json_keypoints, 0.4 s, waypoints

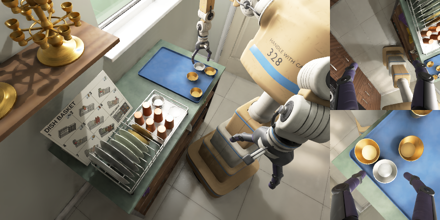R 7 -522 928, 7 23 -97, 96 -28 0, 89, tips 0 -53 146, 0 53 147. L 440 172 1338, 0 0 -100, 0 -100 0, 126, tips 0 75 146, 0 -74 147. Base. Camera 728 179 1848, -28 -45 -85, -86 52 1
{"right": {"points": [-1.5, -550.1, 1044.9, -45.5, -506.9, 928.4, 59.4, -537.9, 928.5], "thumb": [0.0, -53.4, 145.9], "index": [0.0, 52.6, 146.7]}, "left": {"points": [440.1, 171.7, 1458.2, 439.8, 98.8, 1338.1, 439.8, 244.9, 1338.4], "thumb": [0.0, 74.6, 146.0], "index": [0.0, -74.1, 146.5]}, "base": [0.0, 0.0, 0.000]}

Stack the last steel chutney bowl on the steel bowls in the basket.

{"right": {"points": [-0.4, -551.4, 992.7, -44.9, -507.8, 876.4, 60.3, -539.0, 876.2], "thumb": [0.0, -53.2, 145.9], "index": [0.0, 52.0, 146.5]}, "left": {"points": [440.3, 171.7, 1458.3, 440.0, 98.9, 1338.1, 440.0, 245.0, 1338.5]}, "base": [-0.1, -0.1, 0.000]}
